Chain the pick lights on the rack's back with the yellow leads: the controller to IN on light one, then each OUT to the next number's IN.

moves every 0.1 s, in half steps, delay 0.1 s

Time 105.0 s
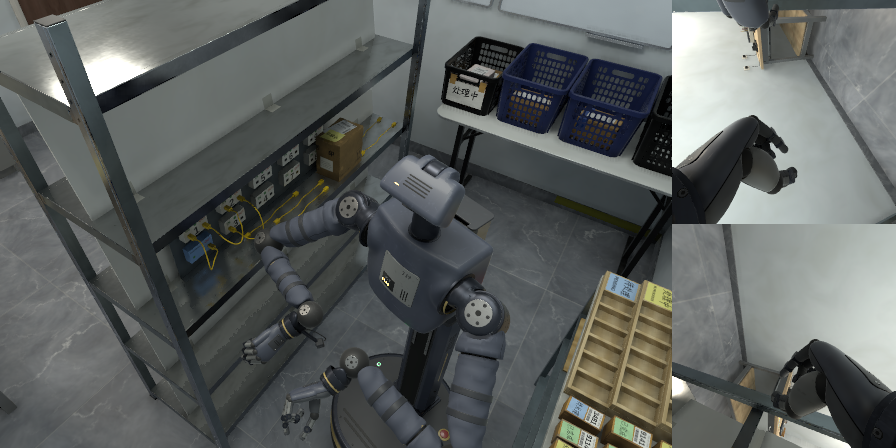C545 R452803430424557531462500408013t514527624i515567626m506543574r490540566l479539560e463774510 L489792368477557421596500472013t515473624i515433626m507457574r490460566l479461560e581772343

B456500501
B468500501
B484500500
B496500497
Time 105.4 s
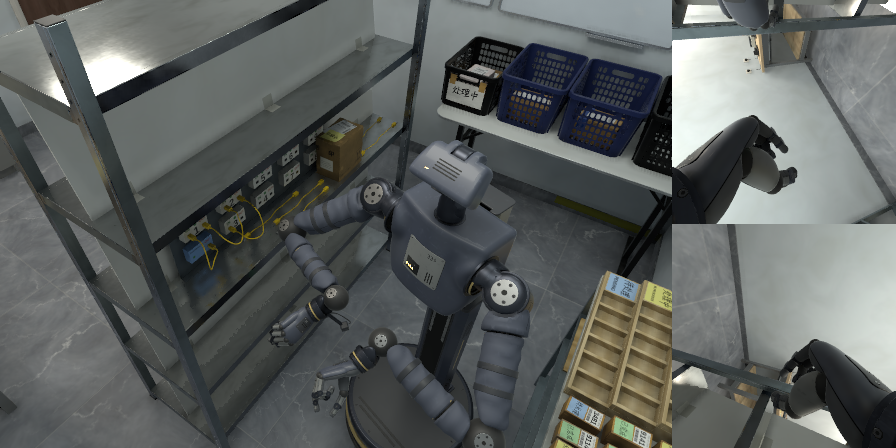C545 R465803440424557531462500407013t514527624i515567626m506543574r490540566l479539560e474774518 L503791378477557421596500472013t515473624i515433626m507457574r490460566l479461560e591772351

B501500492
B501500484
B501500476
R503496506 L503496504500502500500 B500500468
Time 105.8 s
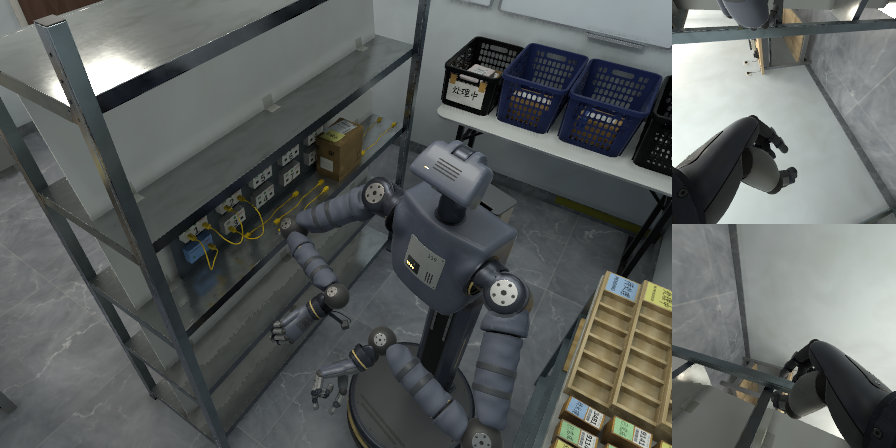C545 R464804443425557534459500409013t514527624i515567626m506543574r490540566l479539560e477774524 L499792380474557422595500469013t515473624i515433626m507457574r490460566l479461560e587772351

L499498504 B500500462
B500500455
R498502500 B500500449
B500500443
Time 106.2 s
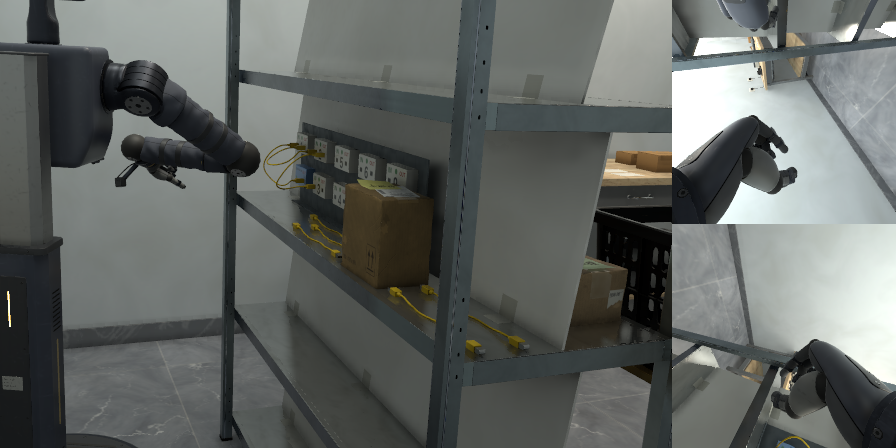C512 R397594798575557534459500591013t514527624i515567626m506543574r490540566l479539560e449565734 L326583813459557571413500450013t515473624i515433626m507457574r490460566l479461560e247563768

B500500438
B500500434
B500500430
B500500426
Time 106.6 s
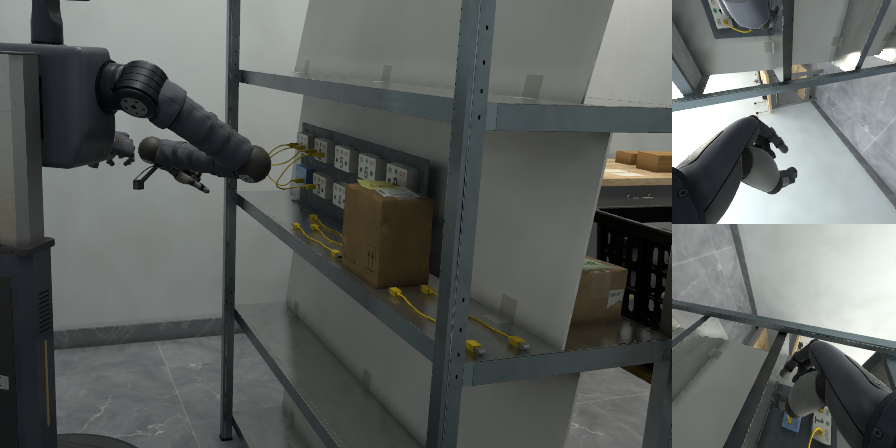C512 R418594784580557519477500597013t514527624i515567626m506543574r490540566l479539560e457565710 L351583812474557578405500468013t515473624i515433626m507457574r490460566l479461560e266563784

L502500499 B500500422
R501500497 B500500420
B500500419
B500500418
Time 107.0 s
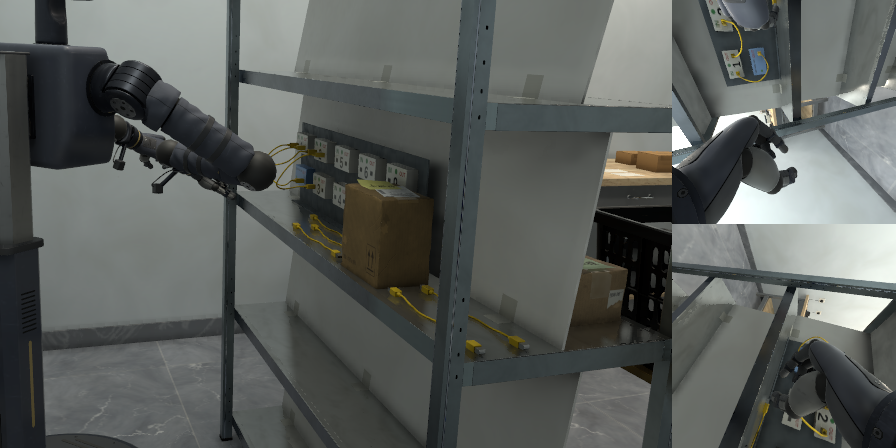C512 R437594764582557502498500600013t514527624i515567626m506543574r490540566l479539560e460565688 L378583806491557581401500488013t515473624i515433626m507457574r490460566l479461560e286563795

B500500417
B500500417
B500500419
B500500421
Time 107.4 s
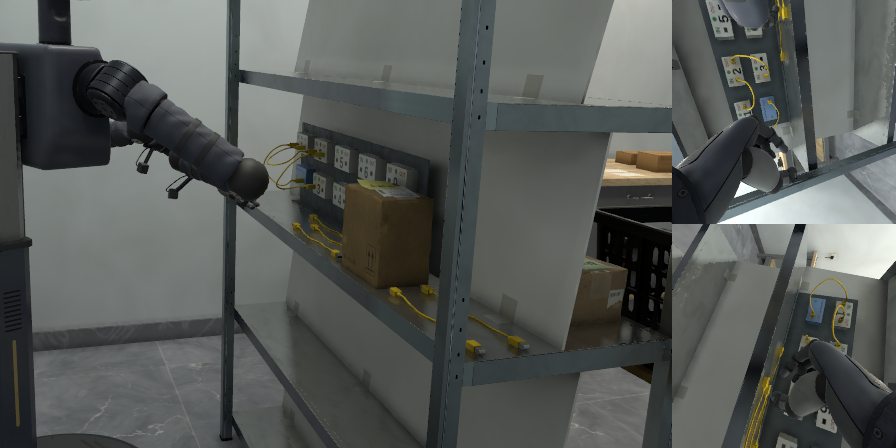C512 R455594736580557481523500597013t514527624i515567626m506543574r490540566l479539560e458565656 L408583791511557581401500514013t515473624i515433626m507457574r490460566l479461560e316563804

B500500424
B500500427
B500500431
B500500435
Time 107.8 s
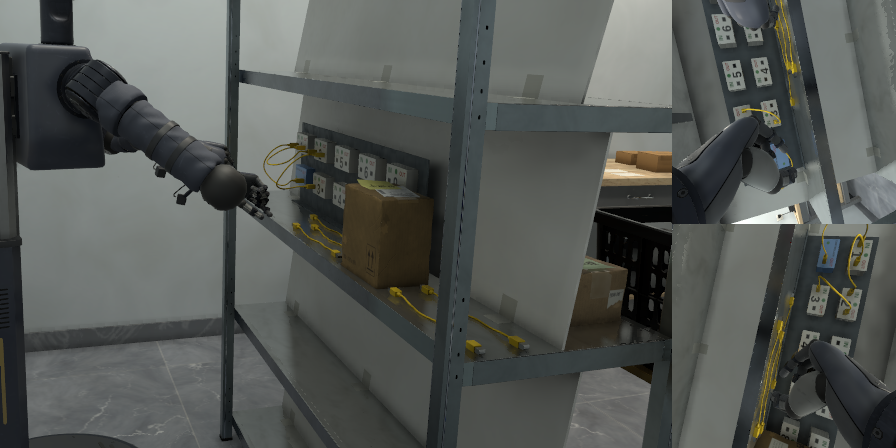C512 R464594706573557463545500589013t514527624i515567626m506543574r490540566l479539560e448565628 L432583771530557576407500536013t515473624i515433626m507457574r490460566l479461560e345563805

B500500440
B500500446
L498500501 B500500453
R499498503 B500500459
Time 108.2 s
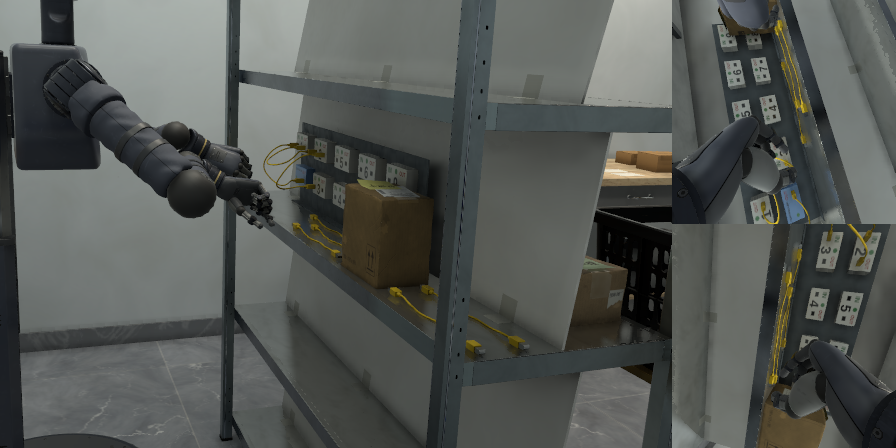C512 R466594682565557450561500579013t514527624i515567626m506543574r490540566l479539560e436565608 L446583751544557569415500553013t515473624i515433626m507457574r490460566l479461560e367563801

L499500503 B500500465
B500500472
B500500480
B500500487
